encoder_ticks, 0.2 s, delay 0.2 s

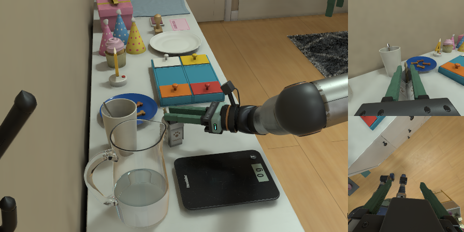R joints 104 40 -81 109 -74 103 -109, 388 -151 273, 0 0 -100, 0 -100 0, 80. L joints 75 47 -120 95 -21 -72 -52, 608 323 93, 95 27 -14, 27 -96 0, 22. Torso joints 365. Camera 100 989 679, 49 -65 -58, -81 -59 -1
3227,2503,1126,3283,1205,3222,810,80,2905,2579,685,3126,1804,1234,1460,22,365

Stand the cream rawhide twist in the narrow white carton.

3227,2503,1126,3283,1205,3222,810,80,2908,2585,686,3144,1805,1225,1453,36,365
